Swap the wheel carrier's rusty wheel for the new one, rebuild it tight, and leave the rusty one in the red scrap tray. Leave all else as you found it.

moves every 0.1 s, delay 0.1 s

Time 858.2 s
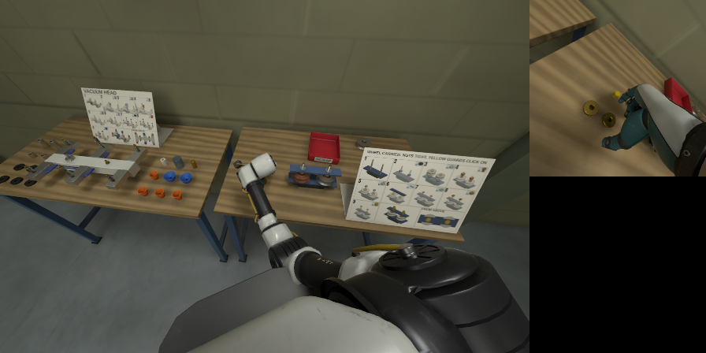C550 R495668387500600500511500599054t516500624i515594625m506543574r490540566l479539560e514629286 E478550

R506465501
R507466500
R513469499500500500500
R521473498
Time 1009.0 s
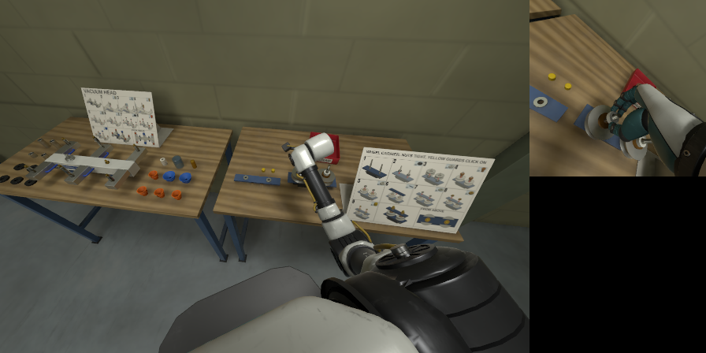C550 R538647387499600500510500599016t515530624i524563625m507559626r490543556l478542551e554629290 E478550

R499504499
R499504499
R499504499
R499503499
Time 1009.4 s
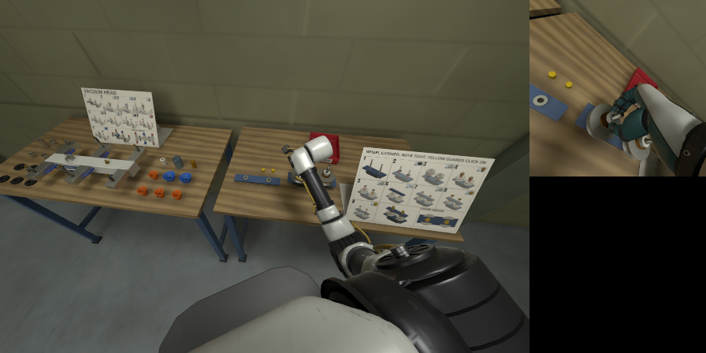C550 R538650387499600500510500599016t515530624i524563625m507559626r490543556l478542551e554629290 E478550

R500502499
R500501499
R499501499
R499502499
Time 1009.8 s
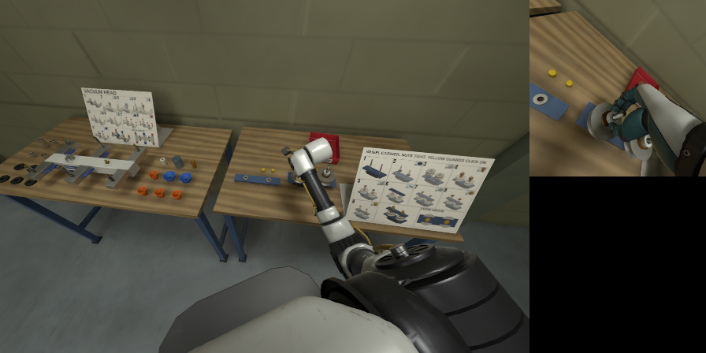C550 R538651387499600500510500599016t515530624i524563625m507559626r490543556l478542551e554629289 E478550

R500502499
R500501499
R499500499
R499501499
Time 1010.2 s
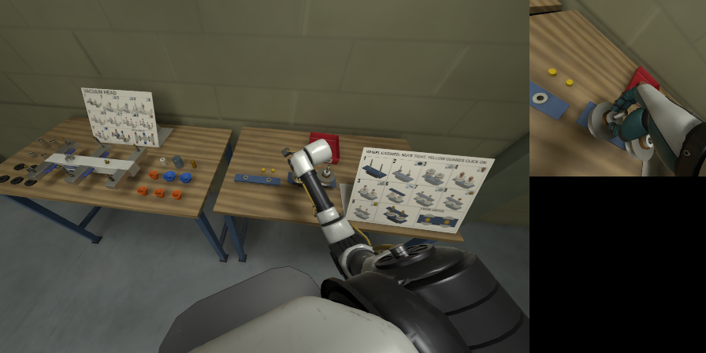C550 R538653387499600500510500599016t515530624i524563625m507559626r490543556l478542551e554630288 E478550

R499502499
R499498499
R499498499
hold
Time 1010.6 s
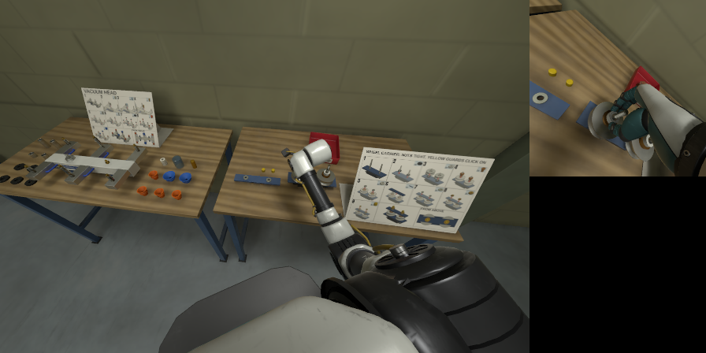C550 R538653387499600500510500599016t515529624i524562625m507559626r490543556l478542551e554630288 E478550

hold
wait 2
Rt502510498
Rt501505499i499497499m500498499
Rt500499500i500501500m500501500
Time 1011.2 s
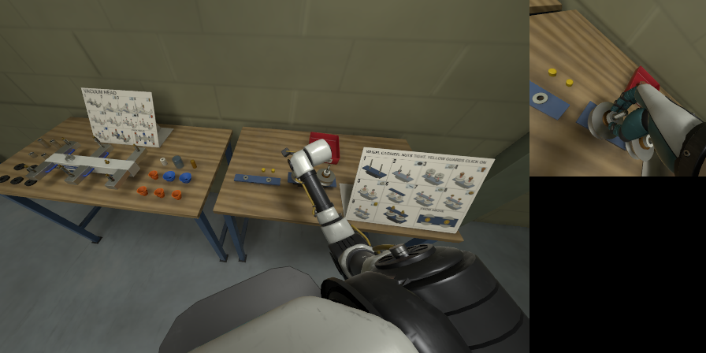C550 R538653387499600500510500599016t515529624i524562625m507559626r490543556l478542551e554630288 E478550

Rt500498500i500503500m500503500
Rt500496500i500504500m500505500
Rt500489500i500511500m500515500r500499502l500499502
Rt500482500i500518500m500522500r500497504
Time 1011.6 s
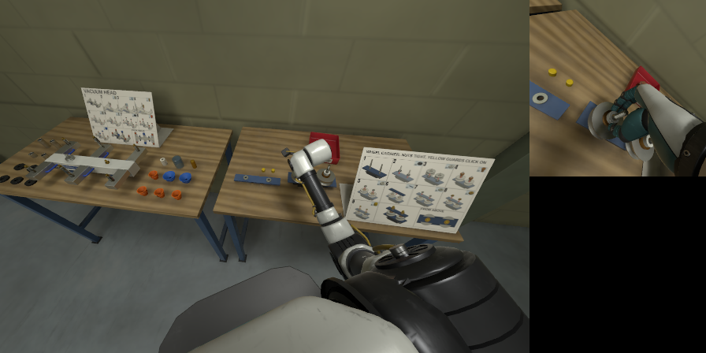C550 R538653387499600500510500599022t515527624i524565625m507562626r490543556l478542551e554630288 E478550

Rt500486500r500498506l501498505
Rt500493500r500500504l500499503
Rm499502500r500500503l501498503
Rr500500502l501498503
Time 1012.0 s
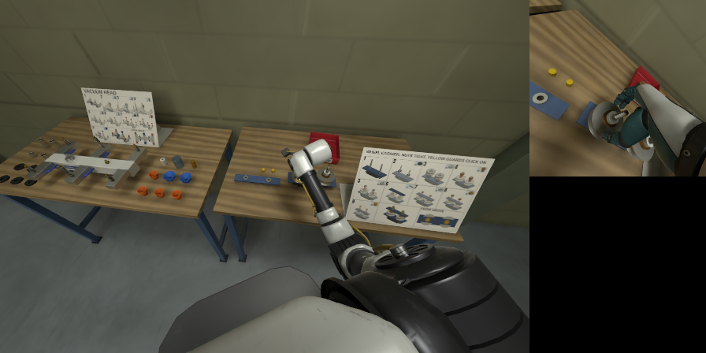C550 R538653387499600500510500599057t515511625i524583625m507583626r490541562l478540555e554630288 E478550

Rr500500502l501499503
Rr500500502
Rr500500502
Rl500500501
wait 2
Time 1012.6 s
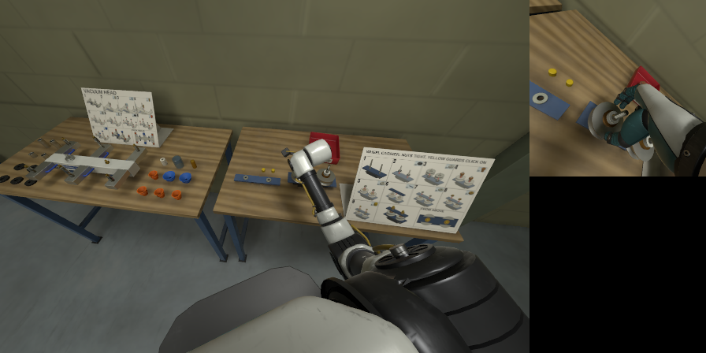C550 R538653387499600500510500599058t515510625i524583625m506583626r490541565l479539559e554630288 E478550

R499490499
R499482499
R499478499
R500478499
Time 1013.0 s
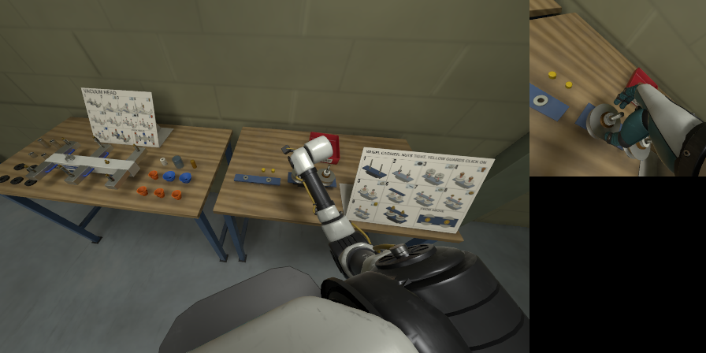C550 R538649387499600500510500599058t515510625i524583625m506583626r490541566l479539559e554629289 E478550

R500477500
R498478500
R489483500499499500500
R480489500
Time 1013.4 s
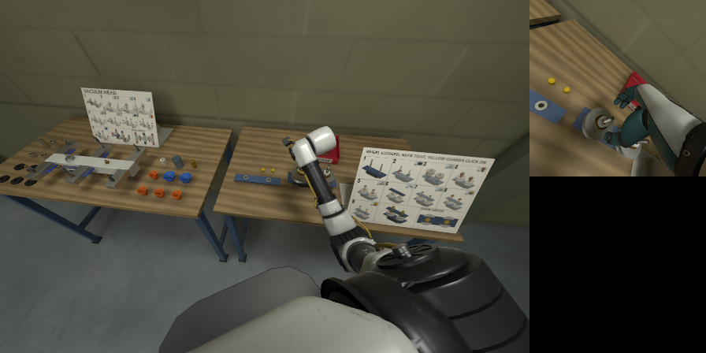C550 R538640387499600500510500599058t515510625i524583625m506583626r490541566l479539559e555627293 E478550

R473493501
R470496501
R467498500
R466501500
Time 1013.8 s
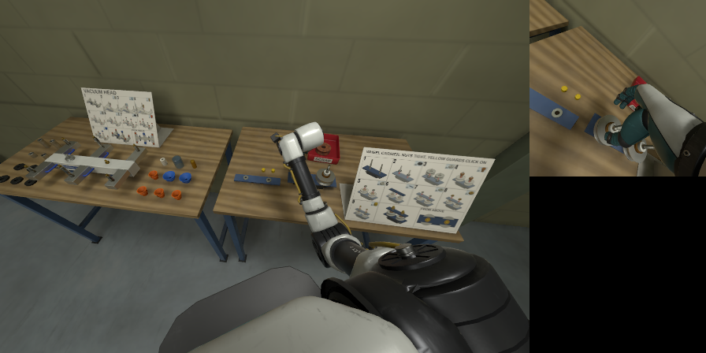C550 R528638388499600499510501600058t515510625i524583625m506583626r490541566l479539559e543628295 E478550

R465507500500501499500
R465511500
R465515499
R466518500
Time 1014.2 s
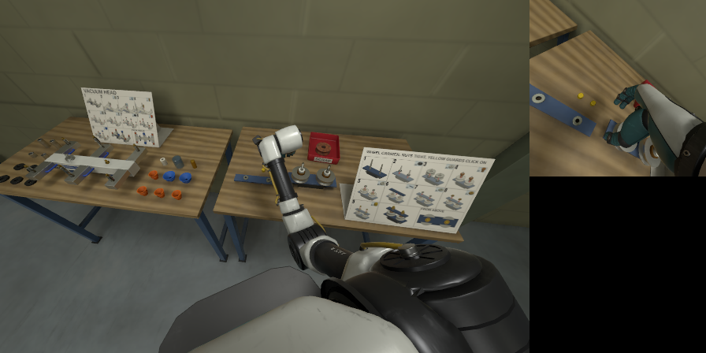C550 R514641388500600499510501599058t515510625i524583625m506583626r490541566l479539559e527628294 E478550

R468521500501501500500
R469524500
R473525499
R476524499
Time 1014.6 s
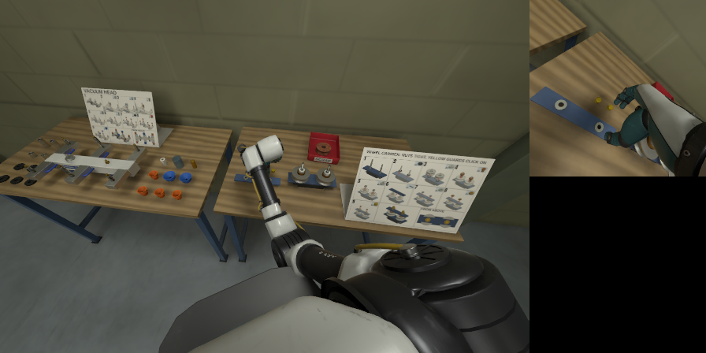C550 R500652389500600499511501599058t515510625i524583625m506583626r490541566l479539559e516627291 E478550

R479524499
R481523499
R483522500
R487519501
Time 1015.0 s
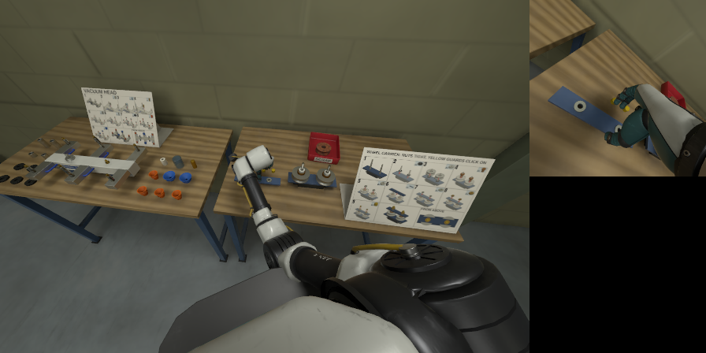C550 R492661389500600499511501599058t515510625i524583625m506583626r490541566l479539559e511627289 E478550

R492511500
R497503499
hold
hold
R499498499
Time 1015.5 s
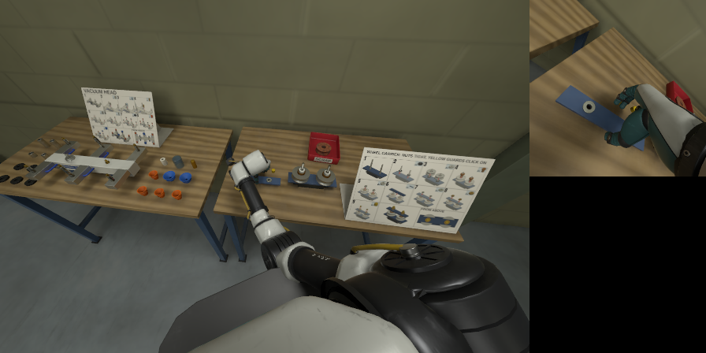C550 R489667389500600500511500599058t515510625i524583625m506583626r490541566l479539559e509626288 E478550

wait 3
R499501498500501500500
R499504497
R499506497
R499506497500501500500
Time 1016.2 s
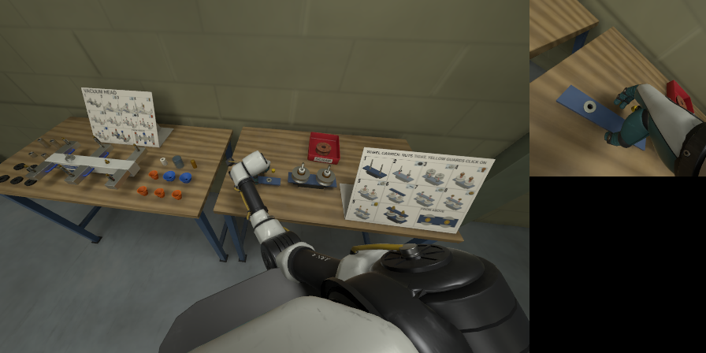C550 R489668389500600500512500599058t515510625i524583625m506583626r490541566l479539559e509626288 E478550

R499506497
R499505498
R499503498
hold
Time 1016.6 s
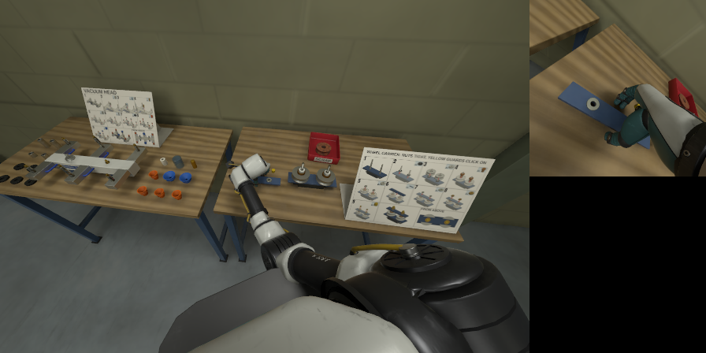C550 R488671388500600499513501599058t515510625i524583625m506583626r490541566l479539559e509627288 E478550

hold
R500498499
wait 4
R500498498
hold
hold
hold
Rt500505500i499495500m500495500
R499499499
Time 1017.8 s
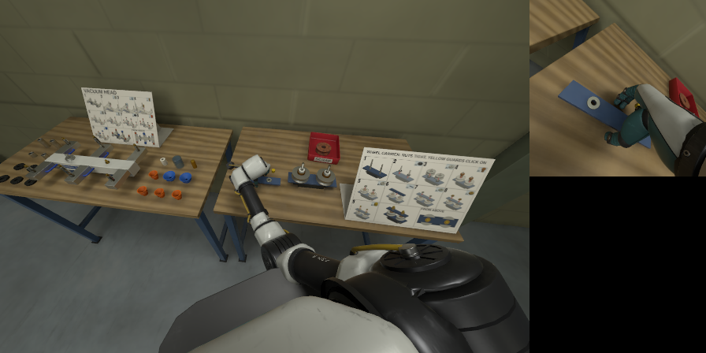C550 R488672388500600500513500599058t515510625i524583625m506583626r490541566l479539559e509627287 E478550

Ri500495500m500494500
Rt500504500i500495500m500494500
Rt500504500i500495500m500494500
Rt500504500i500495500m500494500
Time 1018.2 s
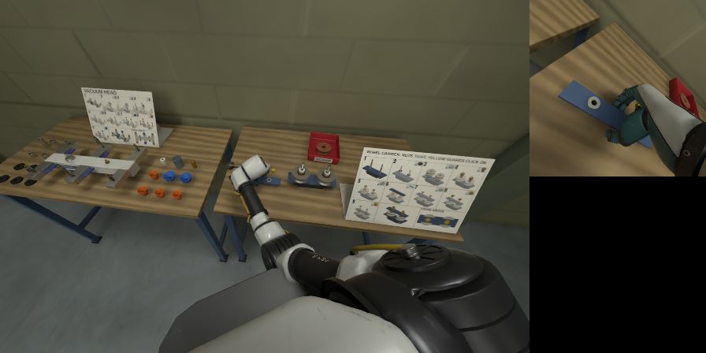C550 R488672388500600499513501599047t515515625i524578625m506577626r490541566l479539559e509627287 E478550

Rt500504500i500495500m500494500
Rt500505500i500495500m500499500
Rt500501500i500499500m500500499
Rt500504499i500498499m500496498
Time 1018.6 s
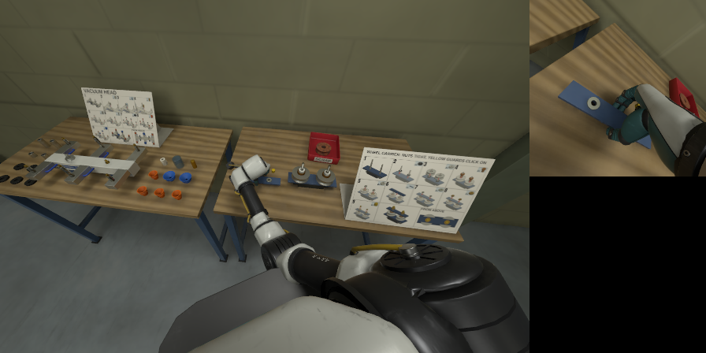C550 R488672388500600500513500599038t515520625i524572626m506573626r490541566l479539559e509627287 E478550

Rt500509498i500496499m500493498r500500498l500501498
Rt501510498i499494499m500492498r500500497l501500497
Rl501501497
Rr500500497l501501497
Rr500500497
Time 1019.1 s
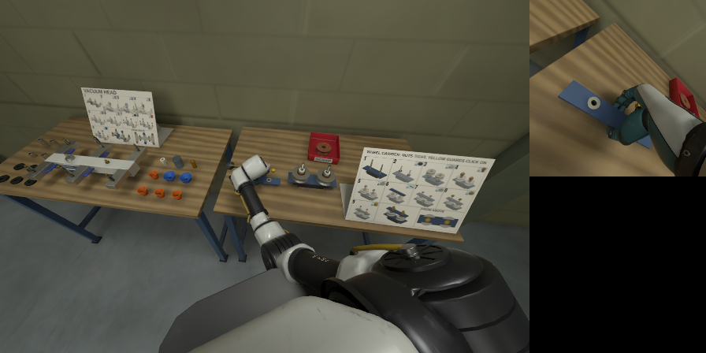C550 R488672388500600500513500599036t515521624i524572625m506571625r490541563l479539557e509627287 E478550

Rt501515497i499492499m500491498l500500498
Rt501519496i499490498m500489497r500500497l500500498
Rt501520495l500500498
Rt501521495i499489497m499488496r500501497l500501498
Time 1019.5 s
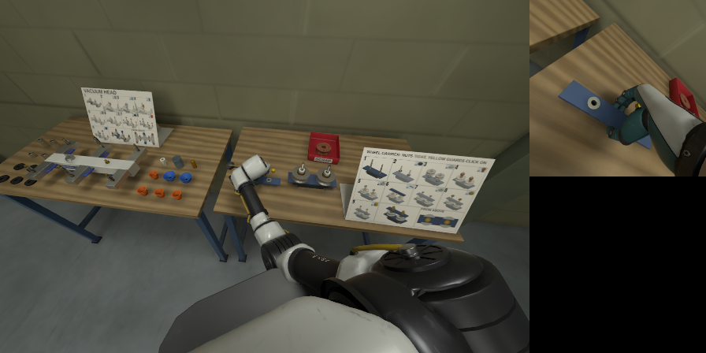C550 R488672388500600500513500599035t515521624i523571626m507571626r490541560l479540554e509627287 E478550

hold
Rl500501499
Rr499501499l500501499
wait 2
R499491498
R499484498
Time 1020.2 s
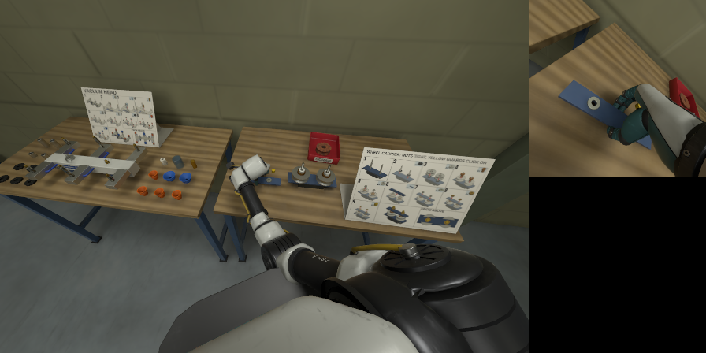C550 R488672388500600499513501599035t515521624i523571625m506571626r490542557l478542551e509627287 E478550

R499477499501500501500
R500475500
R501472500
R503471500
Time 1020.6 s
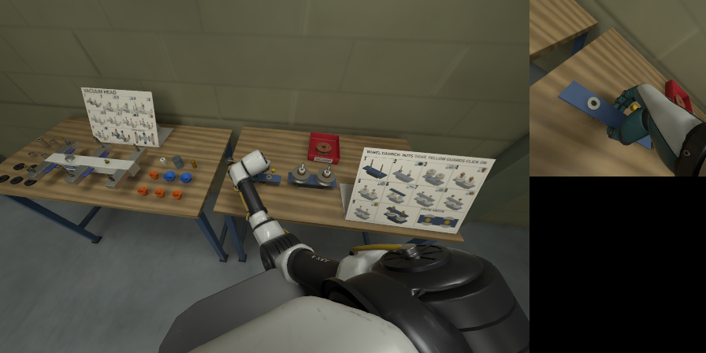C550 R488664387499600500513501599035t515521624i523571625m506571626r490542557l478542551e508627287 E478550

R503471500
R504472499
R505470499
R508471499
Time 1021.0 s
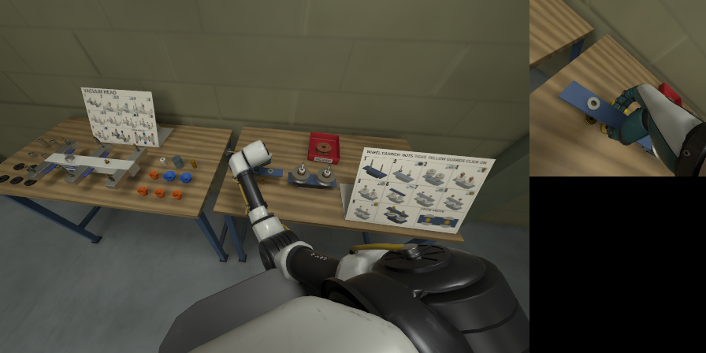C550 R490654388499600500513500599035t515521624i523571625m506571626r490542557l478542551e508625288 E478550

R511472499
R514474498
R517476497
R520477497
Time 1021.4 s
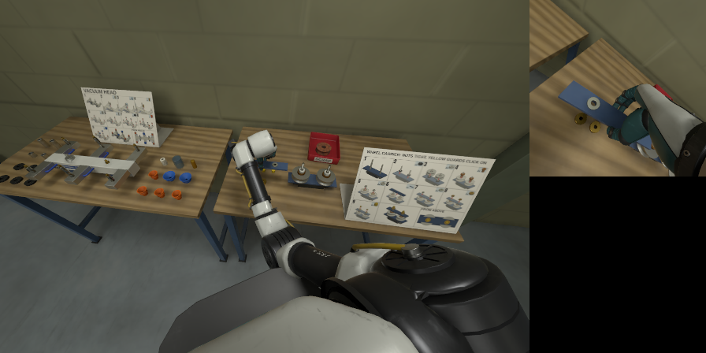C550 R494645388499600500513500599035t515521624i523571625m506571626r490542557l478542551e509625291 E478550

R522481498
R524485498
R527489497
R528491497
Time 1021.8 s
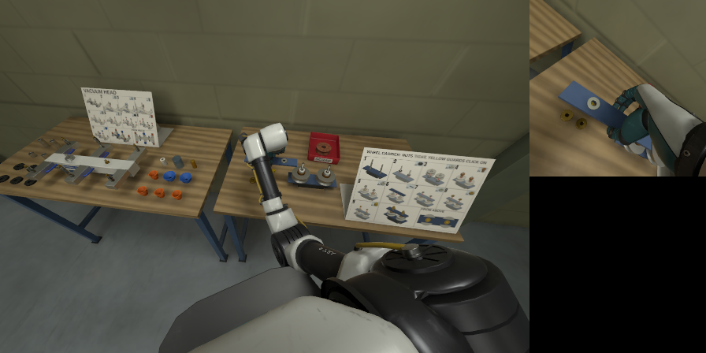C550 R505638387499600500513500599035t515521624i523571625m506571626r490542557l478542551e515626293 E478550

R529494498
R528496499
R529497498
R529498497
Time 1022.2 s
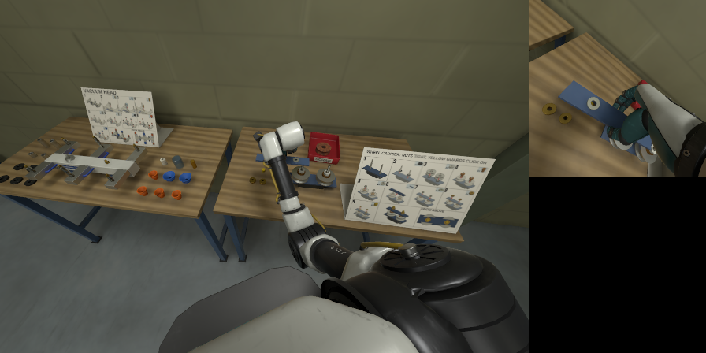C550 R517637387499600500513500599035t515521624i523571625m506571626r490542557l478542551e527628295 E478550

R529497497
R528497497
R527496497
R527497497
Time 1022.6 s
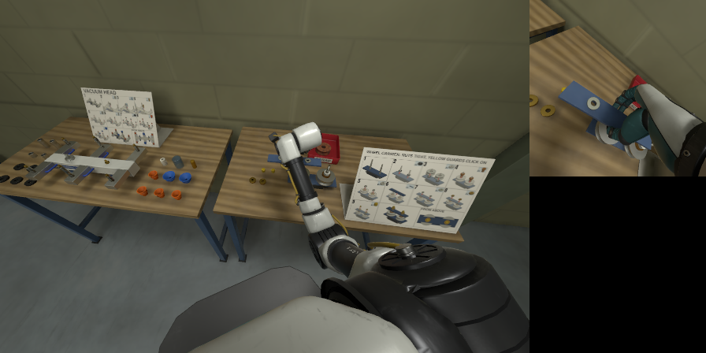C550 R529638386499600500513500599035t515521624i523571625m506571626r490542557l478542551e541628295 E478550

R525497497
R523498497
R522497497
R521498497
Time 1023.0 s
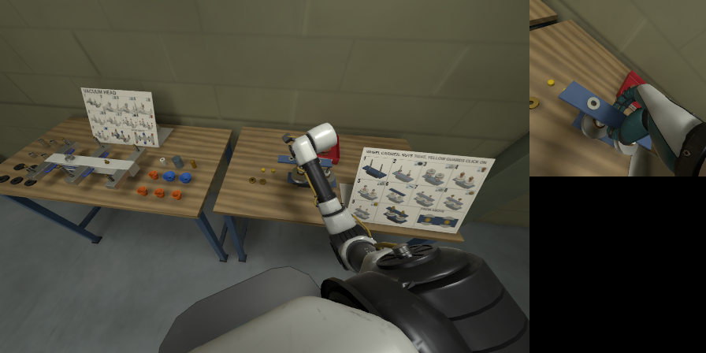C550 R539638386499600500513501599035t515521624i523571625m506571626r490542557l478542551e554627293 E478550

R521498497
R520497497
R518497497
R516497497
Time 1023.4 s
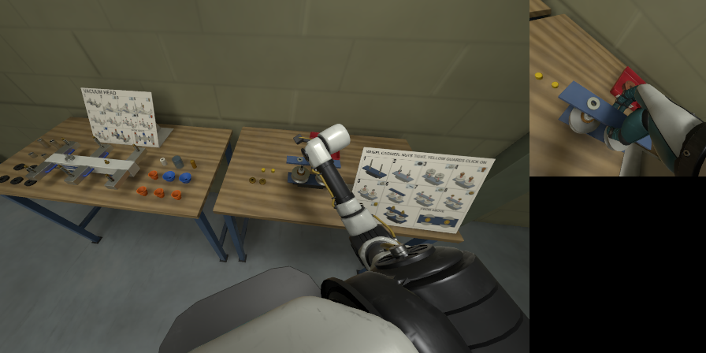C550 R548638385499600500513500599035t515521624i523571625m506571626r490542557l478542551e567624292 E478550

R509497497
hold
R499497499
hold
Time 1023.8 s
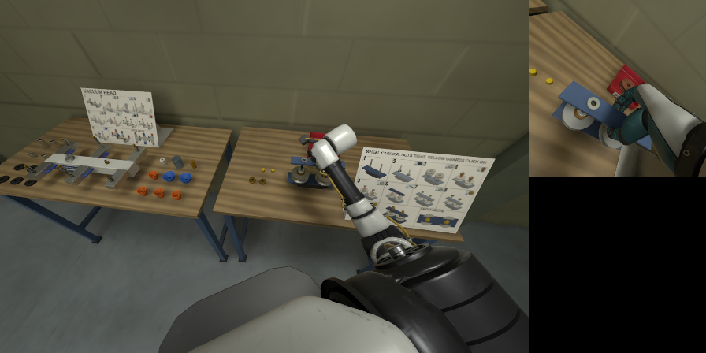C550 R551639385499600500513500599035t515521624i523571625m506571626r490542557l478542551e573621290 E478550

hold
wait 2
R499497499
R498498499
R497498499
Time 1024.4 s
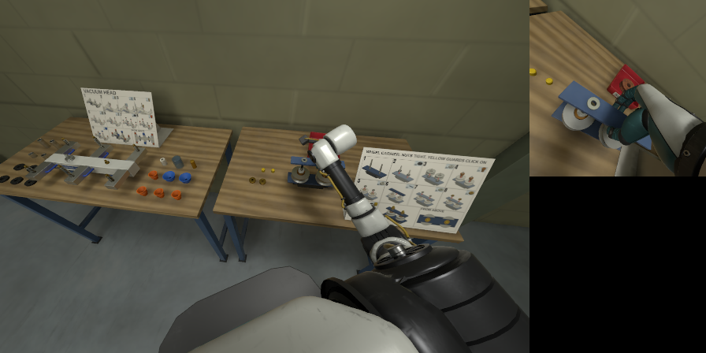C550 R551639385499600500513500599035t515521624i523571625m506571626r490542557l478542551e573621290 E478550

R498498499
hold
hold
R499497499
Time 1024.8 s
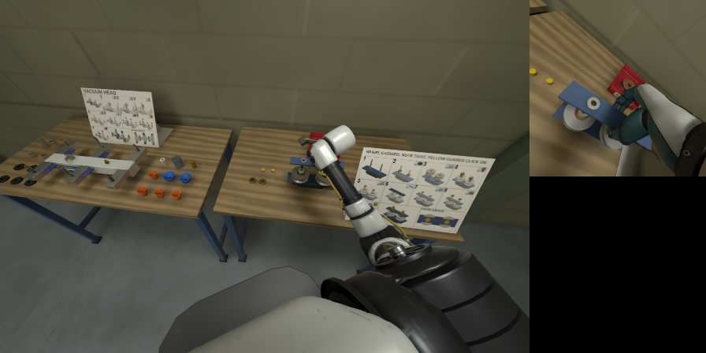C550 R551639385499600500513500599035t515521624i523571625m506571626r490542557l478542551e573621290 E478550

hold
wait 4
R499498498
R498499498
R498499499
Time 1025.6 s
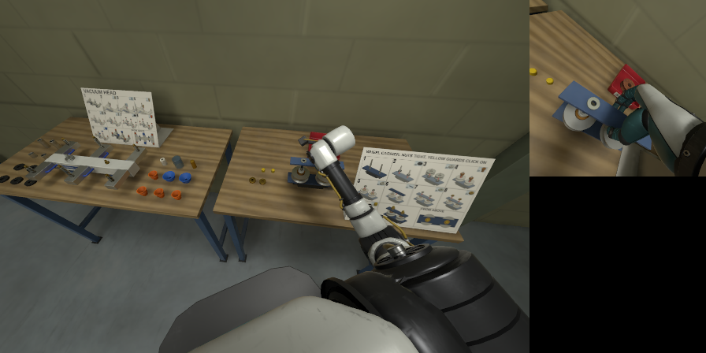C550 R551640385499600500513500599035t515521624i523571625m506571626r490542557l478542551e572622290 E478550

R499498499
R499499499
R499500499
R499500499
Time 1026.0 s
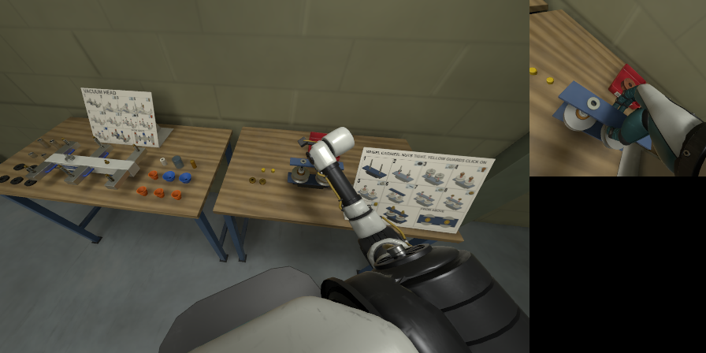C550 R551641385499600500513500599035t515521624i523571625m506571626r490542557l478542551e572622290 E478550

R499499499
R499499498
R499499498
R499499498
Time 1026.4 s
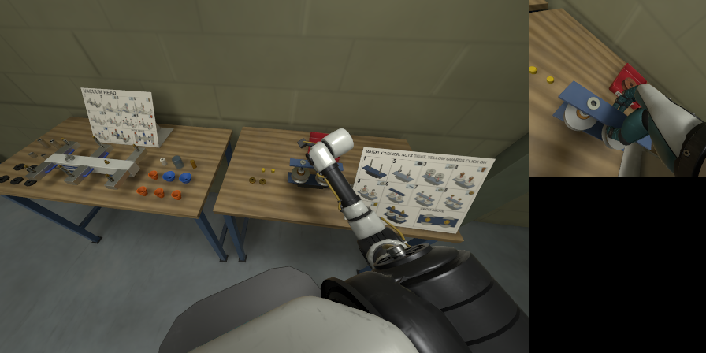C550 R551642385499600500513500599035t515521624i523571625m506571626r490542557l478542551e572623289 E478550

R499499499
R499500499
R499500499
R500500499
